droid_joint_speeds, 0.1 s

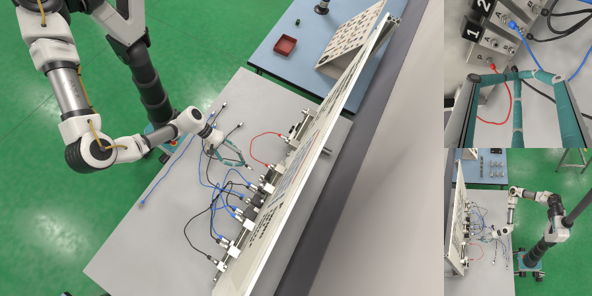R joints 62 35 -123 103 -15 -62 -63, 598 -68 113, 80 11 -60, -59 -8 -80, 0, tips 0 -4 198, 5 3 198, -5 2 198. Torso joints 529. Base. Camera 709 -396 1038, -22 33 -92, 81 59 2

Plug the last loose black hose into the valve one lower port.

[-0.17, -0.05, 0.01, -0.47, -0.43, 0.26, 0.27, 0.88, 0.000, 0.000, 0.000, 0.000, 0.000, 0.000, 0.000, 0.000, 0.000, 0.000, 0.000, 0.000, 0.00]
